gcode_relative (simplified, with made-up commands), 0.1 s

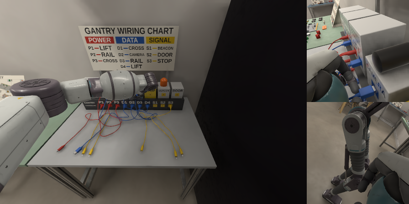R -24 -471 12, -4 0 -100, 2 100 0, 12, tips 24 36 133, 26 81 136, 8 54 93. L 869 132 134, 40 -2 -92, -4 -100 0, 1, tips 24 -42 133, 28 -71 136, 9 -56 78. Base. Head 0 37. Camera 203 0 605, 80 0 -60, 0 -100 0

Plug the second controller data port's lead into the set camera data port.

T1 G91 G1 X0.0 Y0.0 Z0.0 A0.0 B0.0 C0.0 S11.4
T2 G91 G1 X2.1 Y-0.1 Z-0.1 A0.0 B0.0 C0.0 S0.0
T2 M100 (thumb) 0.0 -1.5 -1.0
T2 M100 (index) 0.3 1.9 -1.4
